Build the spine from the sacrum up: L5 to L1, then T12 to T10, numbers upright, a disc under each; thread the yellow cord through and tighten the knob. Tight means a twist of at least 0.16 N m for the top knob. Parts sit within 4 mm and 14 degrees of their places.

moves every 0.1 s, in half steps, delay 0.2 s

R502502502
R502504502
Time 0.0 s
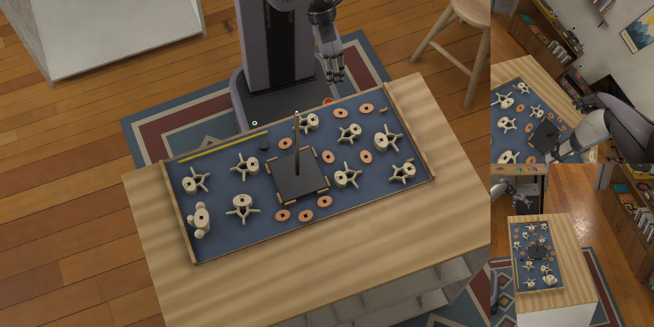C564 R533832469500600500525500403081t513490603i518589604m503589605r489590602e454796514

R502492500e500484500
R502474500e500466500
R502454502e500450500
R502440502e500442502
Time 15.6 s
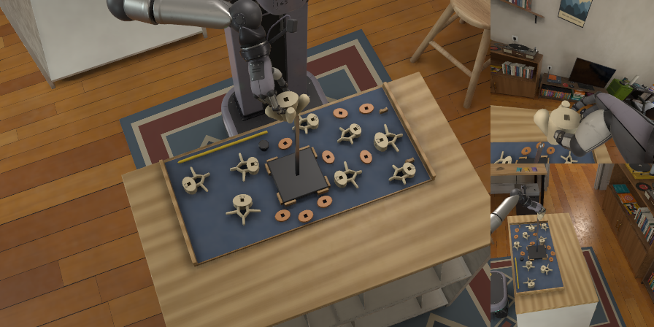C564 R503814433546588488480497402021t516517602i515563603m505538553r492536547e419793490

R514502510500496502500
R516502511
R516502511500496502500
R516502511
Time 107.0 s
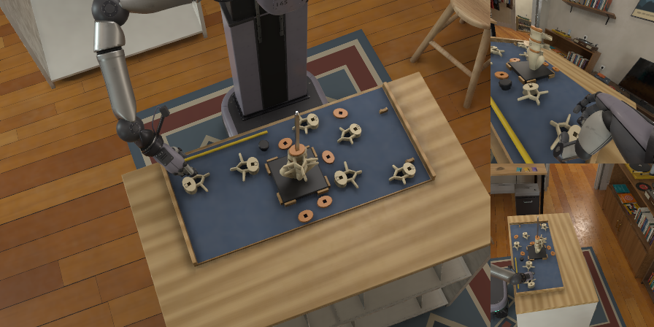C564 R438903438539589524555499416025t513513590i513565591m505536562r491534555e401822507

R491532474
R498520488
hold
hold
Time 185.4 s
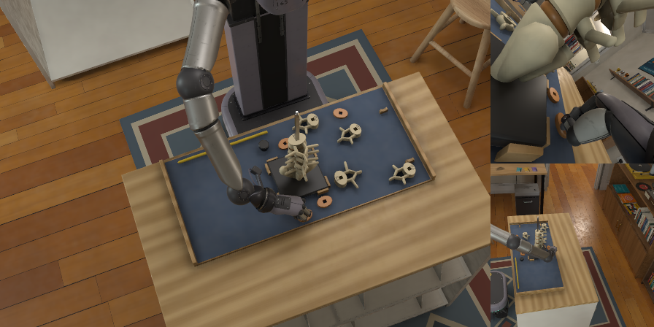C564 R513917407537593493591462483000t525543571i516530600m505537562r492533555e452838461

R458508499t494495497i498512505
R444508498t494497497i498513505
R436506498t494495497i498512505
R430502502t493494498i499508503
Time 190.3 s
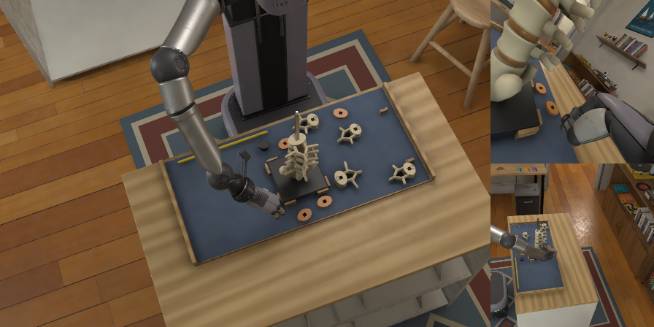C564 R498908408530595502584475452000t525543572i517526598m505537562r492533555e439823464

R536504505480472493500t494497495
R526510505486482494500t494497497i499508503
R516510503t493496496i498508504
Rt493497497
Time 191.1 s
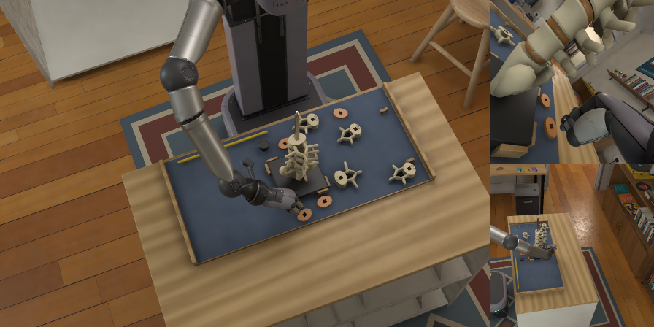C564 R508908408537593493591462482000t525542572i517528599m505537562r492533555e443830463

Rt493495496i498509504
R514510498500498500500t494497496
R534526493t493495496
R546538490500498502500t493495497i498509505
R546544490t494497495
R534536491t493495497
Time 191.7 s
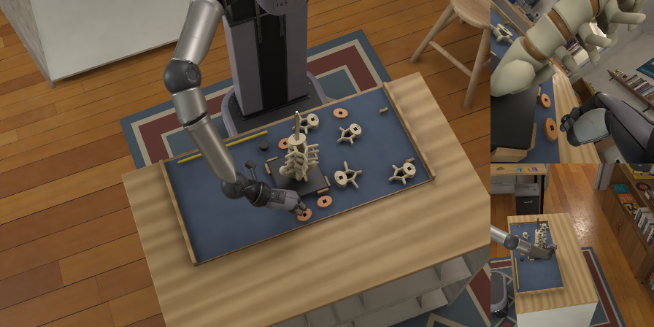C564 R511910408537593493591462483000t525543572i517527598m505537562r492533555e445831462

R520526497t494495496i499508504
R508516498t494497496
Rt494497495i499508503
Rt493495497
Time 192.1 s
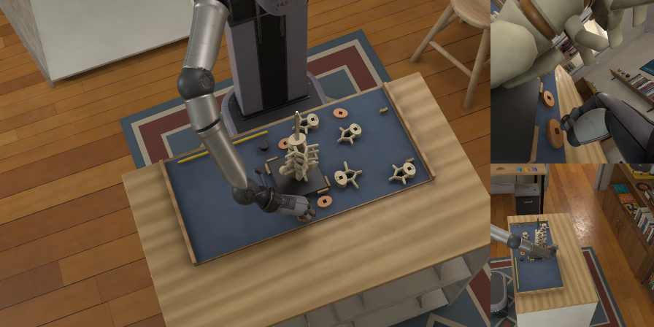C564 R516915406536593493591463483000t525542572i516530600m505537562r492533555e452837461

Rt494497495
Rt493496497i499507503
Rt494498495
Rt493496497
R500502502t494498495
R498506502500502500500t493496497
R496510502t494498495
R498514502t493496497
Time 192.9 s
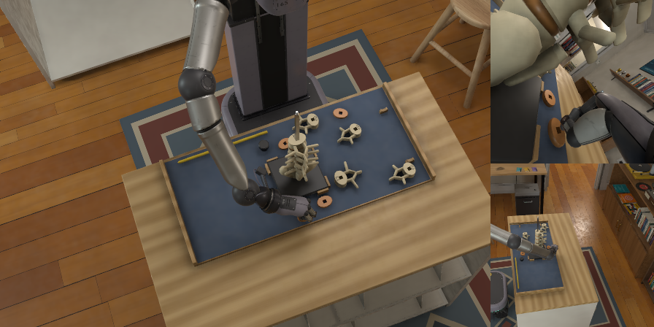C564 R516916406537593493591463483000t525541572i516530600m505537562r492533555e453838461

R500514502t494498495
R502512502t493496497
R500508500t494498495
R494506502t493496497i498509504
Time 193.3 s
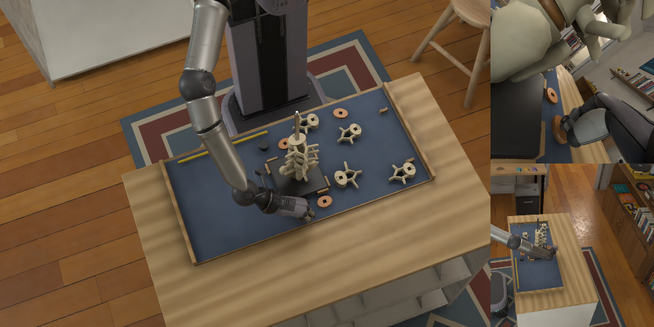C564 R516918406537593493591463482000t525541572i516530600m505537562r492533555e453839461

R486506502t494497496i498510504
R476504501t494497497i498511505
R462504499t494496496i498512505
R450504498t494497496i497513505
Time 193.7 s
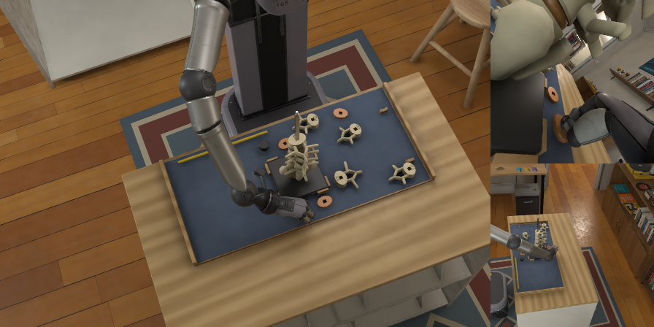C564 R515918406537593493591463482000t525541572i516531601m505537562r492533555e453839461

R438504498t493495497i497514505
R428504498t494497495i497515505
R424504498t494495495i497514505
R424504498t494497496i497515505
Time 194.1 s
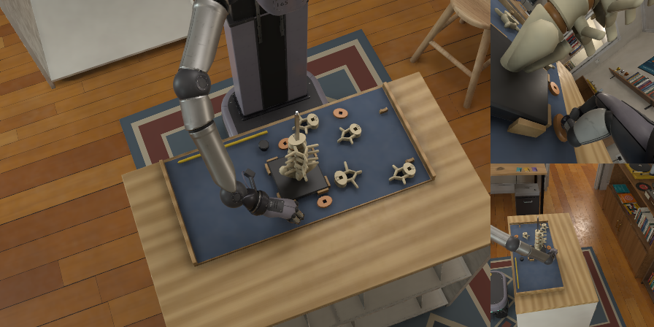C564 R507918406537593493591463482000t525542573i516533602m505537562r492533555e449839462

R432504500t494495495i497516505
R444504500t494497494
R462504501t495496496i497514503
R480502501t498498498
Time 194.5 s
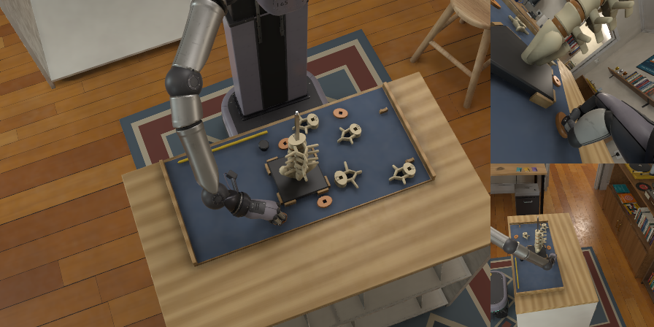C564 R495918405537593493591463482000t522540571i514544606m505537562r492533555e444839464

R492502502i499502500
Ri499500500
Ri500498500
Ri500497499
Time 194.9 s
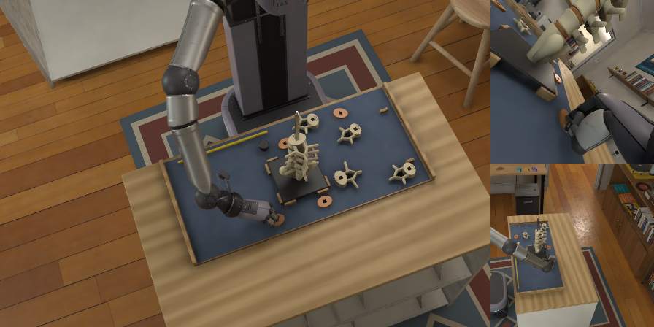C564 R492918405537593493591463482000t518538568i513551607m505537562r492533555e442839464

Ri500495499
R502492500i501494499
R504474498502500502500i501494499e496468498
R508460494506500512500i501494498e504446490
R514452488513498526500i500496499
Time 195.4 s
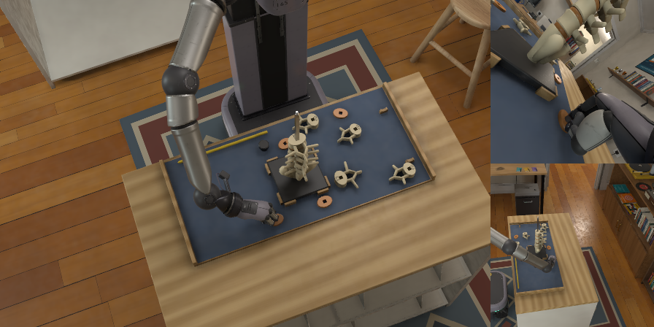C564 R492918405537593493591463482000t518537568i513548607m505537562r492533555e442839464

R518450487517498539500i500497499
R518448487519498543500i500497499
R514456490517498541500i500498499
R510474494515500537500i500499500
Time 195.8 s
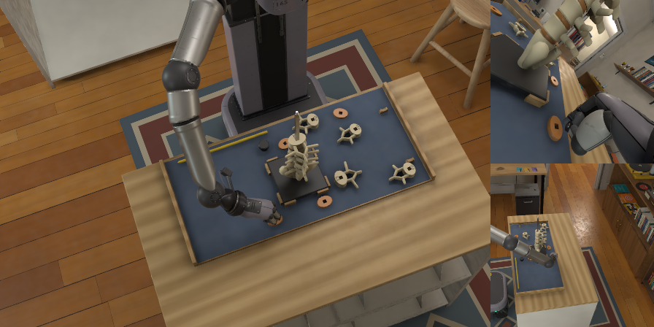C564 R493912404527596498595474481000t518537568i514542605m505537562r492533555e445830462

R506490498511500526500i500499500
R504502502507500518500
R502506502i500499500
hold
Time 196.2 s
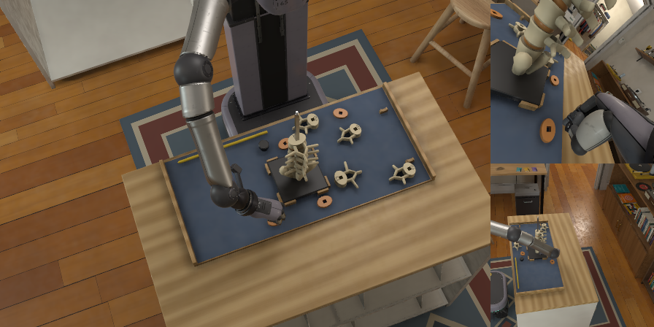C564 R494907403507600507598495480000t518537568i514541605m505537562r492533555e454822460

Ri500501500
hold
hold
R498520506
R496536510498498502500i500501500
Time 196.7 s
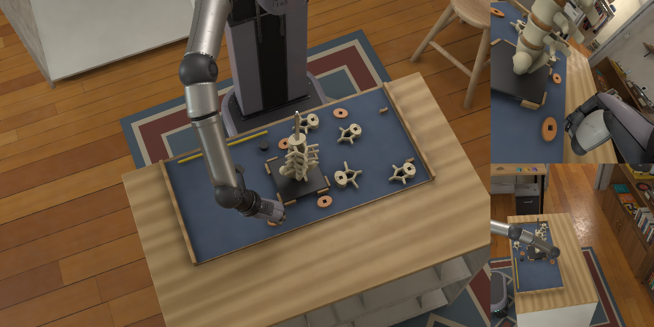C564 R494907403502600509598499481000t518537567i515539604m505537562r492533555e456822459

R496548512
R498548512i500501500
R500544510i500501500
R502534506i499503501
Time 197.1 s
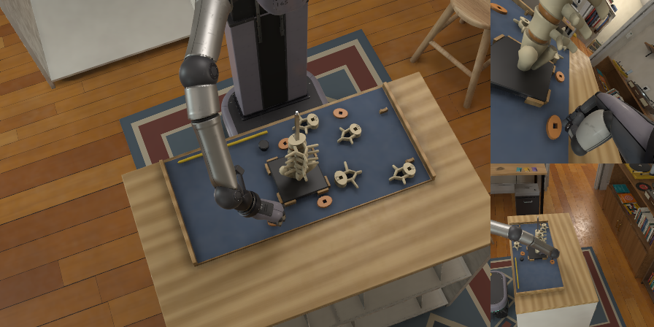C564 R493911404502600508598500481000t518537567i515538604m505537562r492533555e456824459

R502524502
R500514502i500501501
R496508502i500501500
R492508504i500502501
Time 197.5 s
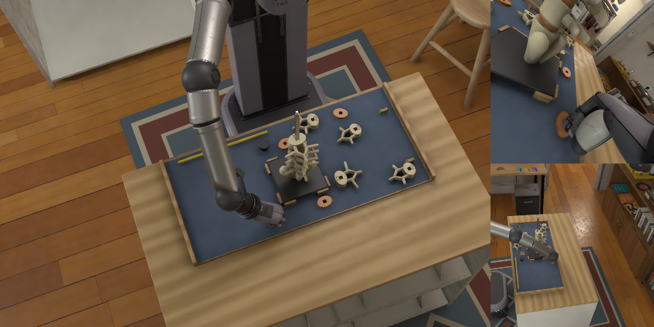C564 R493917405502600508598500481000t518537567i515539604m505537562r492533555e456829459

R484508503i499502501
R474508505
R464506503
R456506501
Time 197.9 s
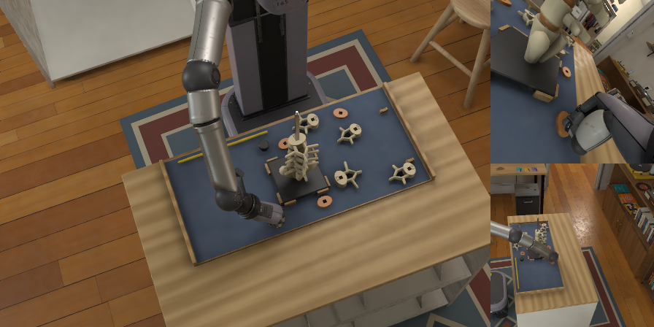C564 R493917405502600508598499481000t518537567i515540605m505537562r492533555e456829459

R458506499
R466504501
R478498501
hold
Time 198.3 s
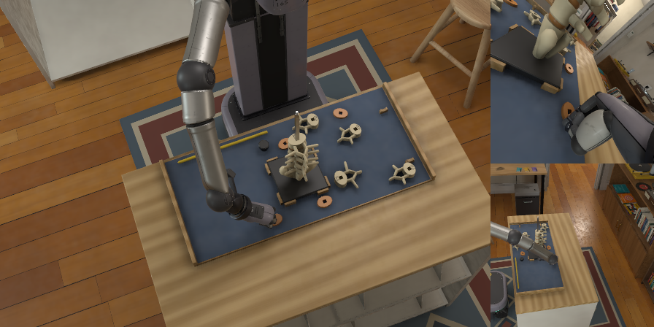C564 R487918405502600508598500481000t518537567i514540605m505537562r492533555e453829460

hold
hold
hold
R500492500504512500500
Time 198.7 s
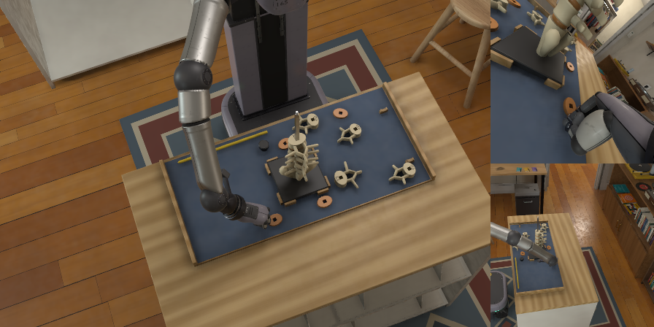C564 R484918405502600508598500481000t518537567i514540605m505537562r492533555e452829460

R500482498510524498500
R500474498516540497500
R502470498520550493500
R502468496522560489500
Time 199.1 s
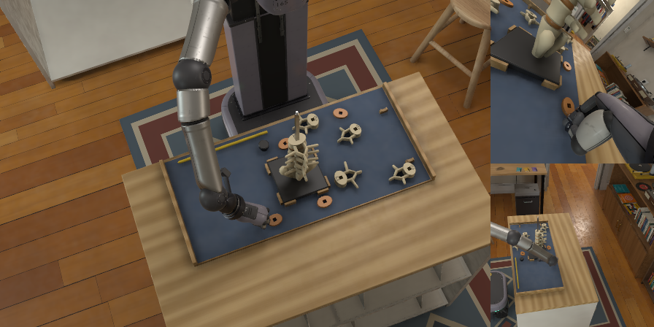C564 R484916404503599511597500474000t518537567i514540605m505537562r492533555e451828460

R502466494524566487500
R504470490525570483500
R508476486523570481500
R512484486521566481500
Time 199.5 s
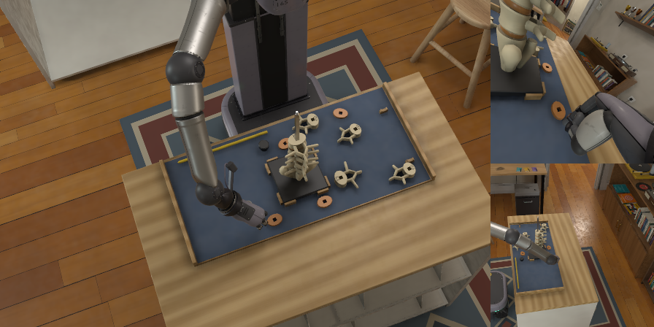C564 R484911404514597521583500445000t518537567i514540605m505537562r492533555e448823461

R514494490517560481500
R512502496513550484500
R510512502508540486500
R506514504506526490500
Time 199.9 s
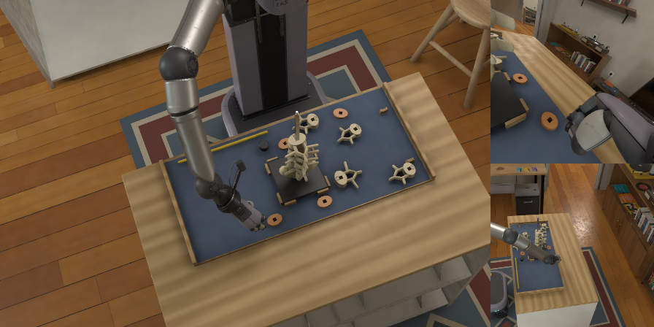C564 R486908402532592523558500419000t518537567i514540605m505537562r492533555e445820462

R506512504504516494500
R504508504502508496500
hold
R502502502
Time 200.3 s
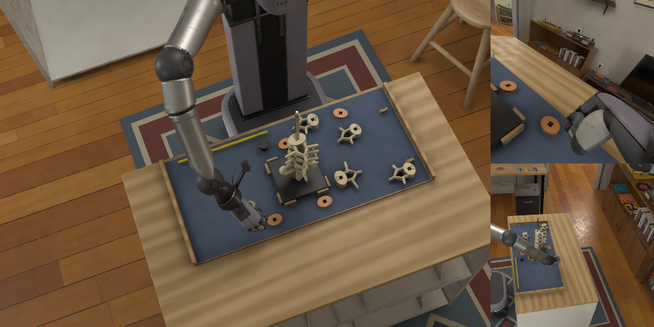C564 R488910402540589521546501411000t518537567i514540605m505537562r492533555e442821463

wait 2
Rt500500502i500503501
Rt499498515i498515503
Rt497484532i498532503
Rt496464534i499542499
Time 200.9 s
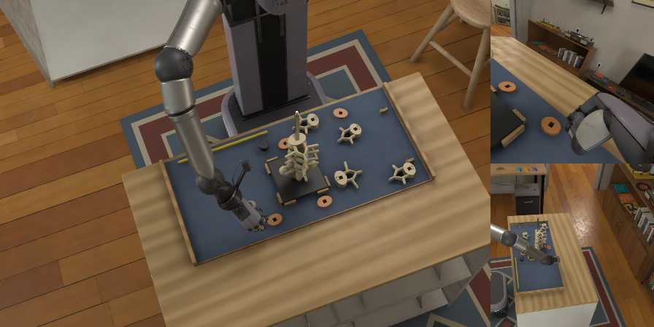C564 R488910402541589521545501411000t518537568i514540605m505537562r492533555e441821463

Rt496456521i500537496
hold
Rt499483499
Rt499493499
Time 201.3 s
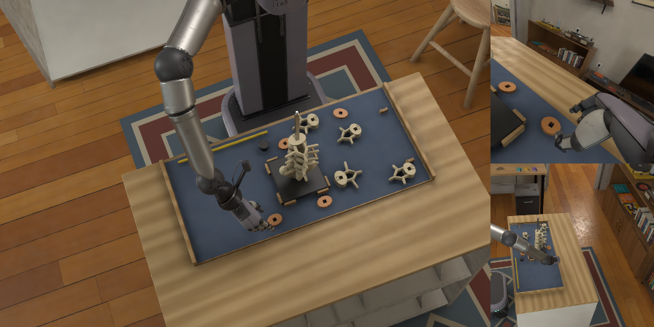C564 R488910402541589521545501411037t514508604i513578607m505537562r492533555e441821463

hold
R504504502t500505500i500495499
R510516506498502500500t500512497i499489491
R518528511498504502500t500515491i500488491
R521538517t500513487i500489487
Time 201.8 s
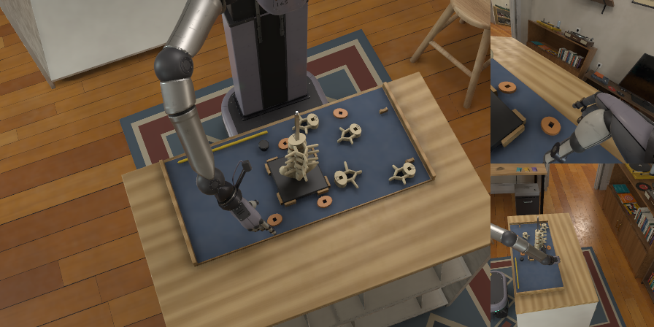C564 R488910402541589521545501411057t513491604i513585605m505537562r492533555e441821463

R525542517t500511489i501490492
R523544517500502500500t500505497i500498499
R522542515t500507499i501494498m500500499r500501499
R518536511498502500500t500504499i500497499m500500501r500501500
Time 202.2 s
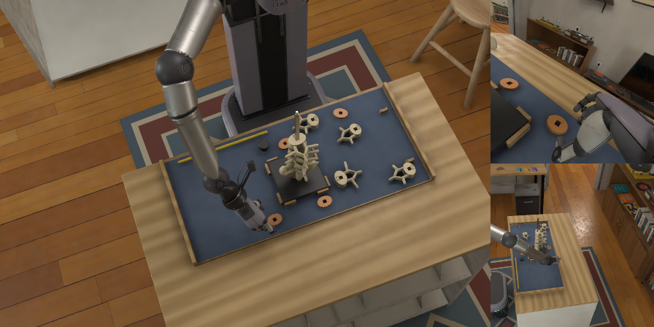C564 R491915404540589520543500410031t513509593i513568592m505537562r492533555e442825463

R514528508t500509497i501491496m500500499r500500499
R510520506t500499499i500499500m500500501r500500501
R508514504t500501499i500497499m500500499
Rt501498500i500503501m500500501
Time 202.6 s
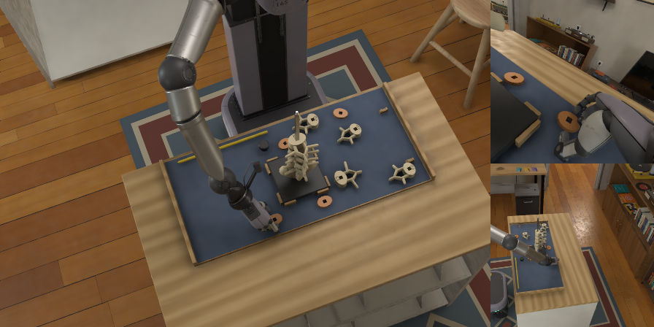C564 R494921406541589519543500410021t513516591i514562591m505537562r492534555e442830463

Ri500502501
hold
Rt500499500
hold
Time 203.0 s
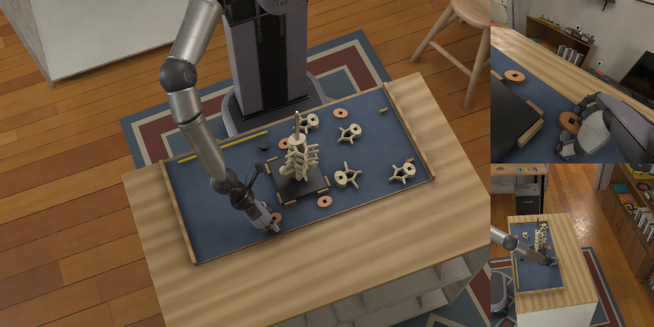C564 R495922406541590519542500409021t514516590i514563591m505537563r492534556e442831463

hold
R502504502t500504500i500495500
R504504502
hold
R504504500t500504500i500495500
Ri501496499m500500499r500500499
R502504500t501512497i502488495m500500497r500500498
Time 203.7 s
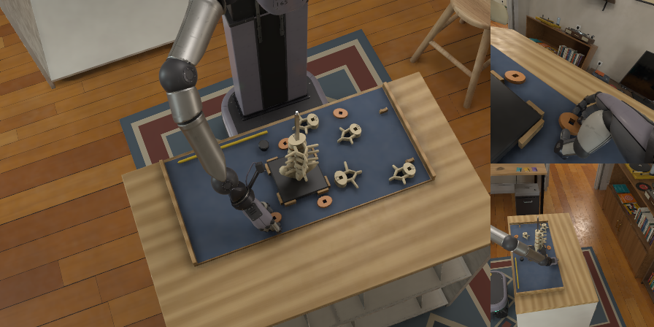C564 R495922406541589519542500409018t514518590i514559591m505537563r492534556e442831463

R498498498502498500500t502521492i504481489
R494488498502496500500t502523490i504480488m500500497r500500498
R494464504t502524489i504479488m500500497r500500498
R495436520t502521491i504482491r500500498
R495406546498500498500t501516494i502485494m500500497r500500498
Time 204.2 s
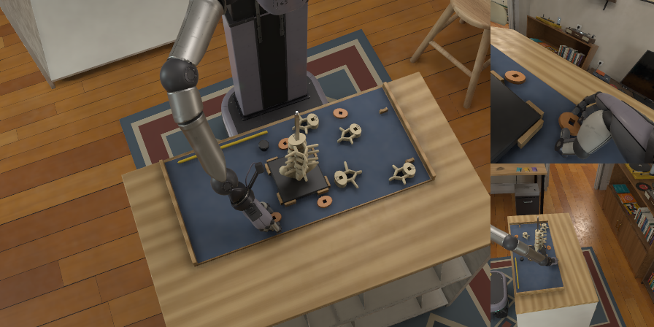C564 R495922406540589520543500410015t514519591i514557591m505537560r492534554e443830463

R492388572492500496500t501511496i502490497r500500498
R491376596482502487500t501512495i502488495m500500497r500500498
R492372608471504481500t501514494i502487494r500500498
R496366610459504473500t502515493i503486493m500500498r500500498
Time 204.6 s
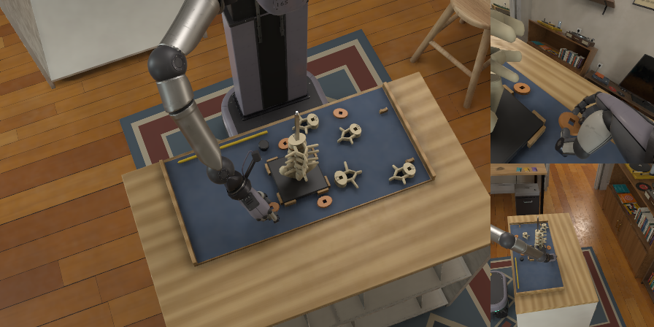C564 R493909411541589519544499410015t514519591i514557592m505537556r492534551e436819466

R499364602451506468500t502517492i503484492m500501498r500500498e354580675
R505382578459504473500t502518492i503483492r500501498e395596655
R510408554473504479500i503483491e438592618
R513430536484500487500e469574579
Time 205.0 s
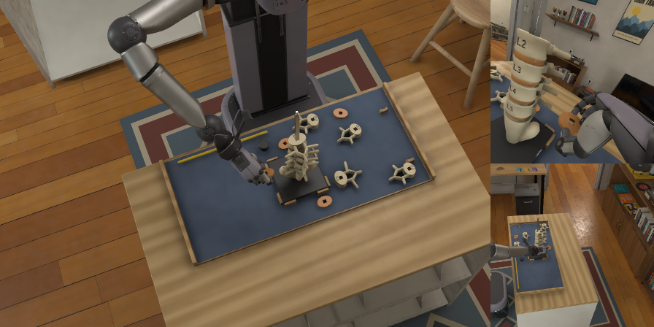C564 R491888426551586501539477411015t514520591i515557592m505537554r492534549e411820488

R513442526490500492500r499501499e482554557
R509444524492500494500t501514494i498487494e488542548
R511422522504504500500t502511495i496490495
R517390521520506511500t503508496i496492497m500500499
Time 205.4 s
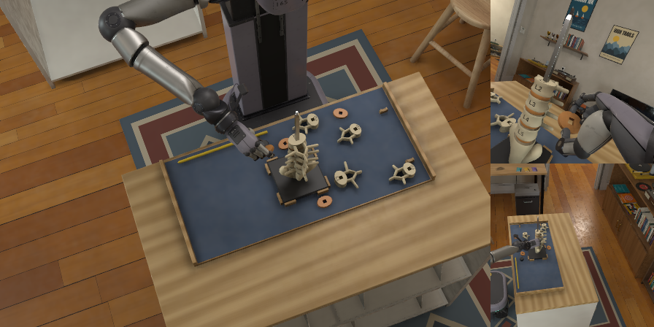C564 R492874433559580489535462414015t513520591i520557592m505538553r492535547e402833504

R528364511537506521500i500492497
R536354495549504528500t502510496i502490497
R543360479549504528500t501512495i502488496
R549372466541504523500t501514494i502487494m500500501
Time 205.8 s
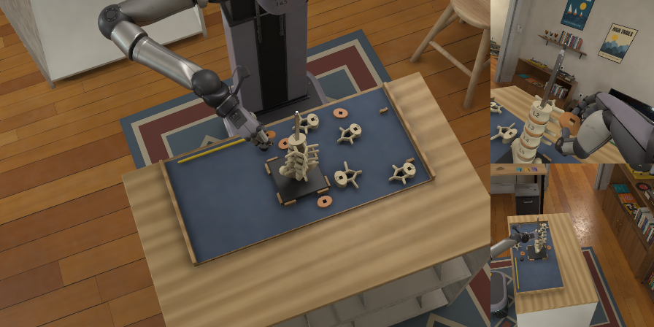C564 R494859436556582493533469411015t515520591i514557592m505538552r491536547e402832505

R555390468527504517500t501515493i502485493
R557412476516502511500t500510495i501490496
R548440490508502504500t500508496i501492497
R536468501
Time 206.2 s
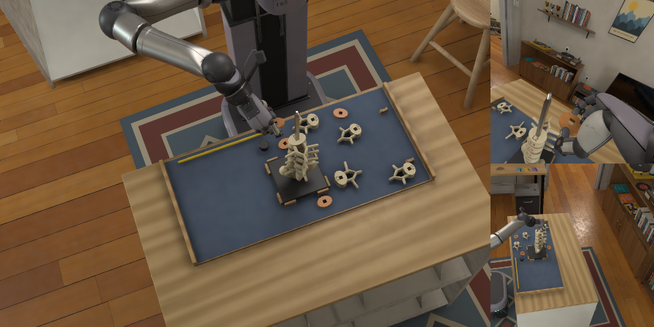C564 R500838432544589512534496406015t515520591i514557591m505538553r491536547e411810491

R522488507
hold
hold
hold
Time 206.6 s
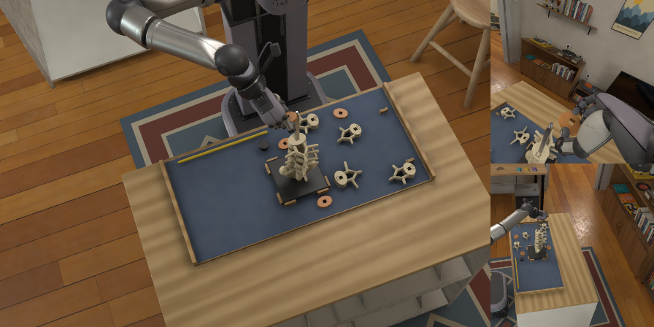C564 R507830431543589515533500406016t515520591i514558592m505538553r491536547e417802487

hold
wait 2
R504502502502500502500
R508502506
R510502510504500504500
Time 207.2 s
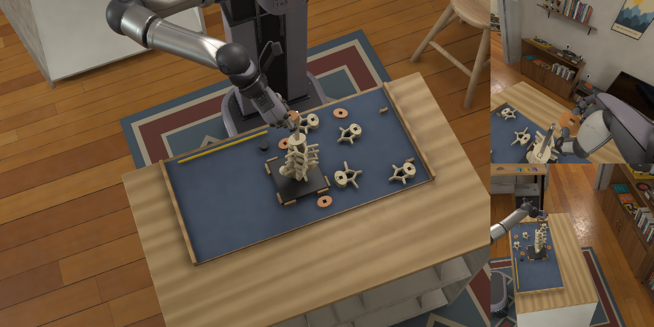C564 R507830431543589515533500406016t515520591i514558592m505538553r491536547e417802486

R512504512506500504500
R512504512506500506500
R512504512506500506500
R514504512506498506500
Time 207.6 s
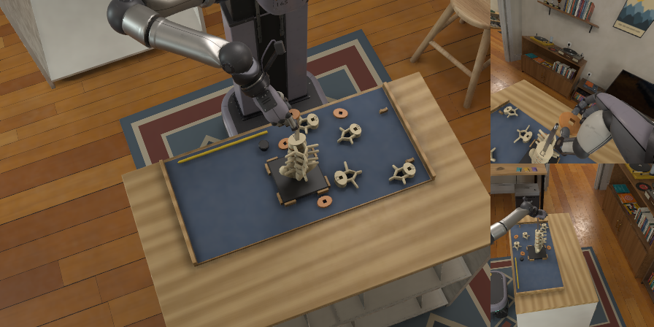C564 R508831433541590517533503406016t515520591i514558592m505538553r491536547e418801486

R514504512506498504500
R514504512506498504500
R514504512506500504500
R514504510506500506500
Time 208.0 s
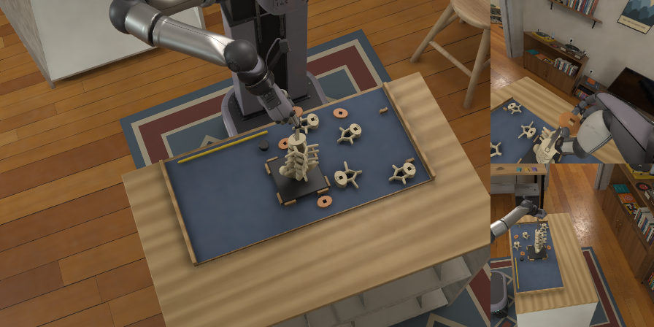C564 R510831434538590520533507406016t515520591i514558592m505538553r491536547e419799485

R510506508
R508510506
R504514504
R504516504
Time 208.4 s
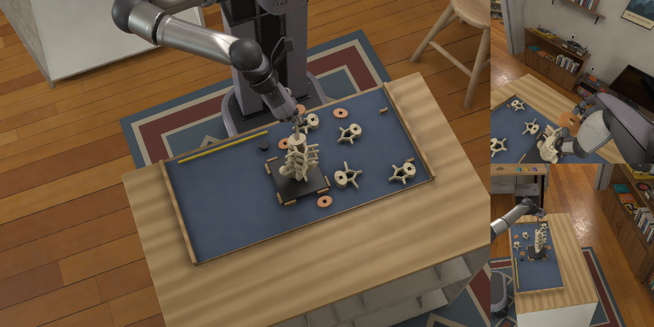C564 R511831436536590523533510406016t515520591i514558592m505538553r491536547e421797484

R502516504
R502514502t499509496
R502510502
hold
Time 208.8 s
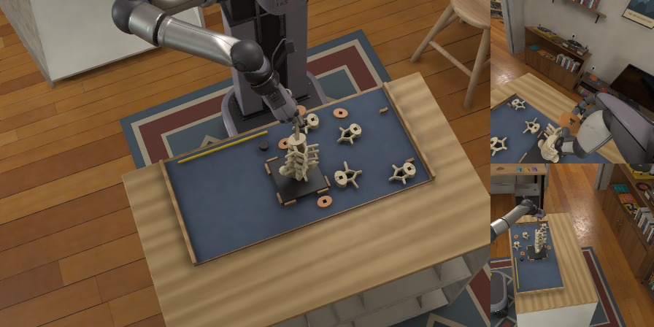C564 R512834436536591523533511406016t515520591i514558592m505538553r491536547e421797484

Ri502491497
hold
hold
R502510502
